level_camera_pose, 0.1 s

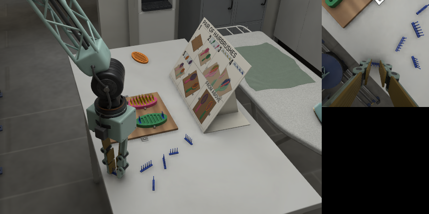R -133 867 828, 0 100 0, 86 0 -51, 25. Base. Camera 1779, 1 60 80, 100 -1 0
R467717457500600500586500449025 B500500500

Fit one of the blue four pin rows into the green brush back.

R467715457500600500586500449000
